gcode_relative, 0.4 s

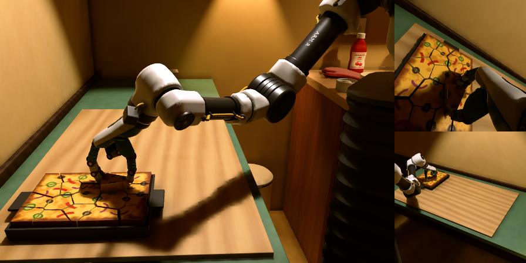R 532 -494 72, -1 2 -100, 42 -91 -2, 52, tips 15 13 124, 24 79 125, 7 80 125, -10 42 56, -22 42 51. Base. Camera 980 62 439, -75 -56 -36, -60 80 1

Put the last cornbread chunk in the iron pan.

G91 G1 X-0.7 Y-0.6 Z-5.1 A0.0 B0.0 C0.0 S37.0
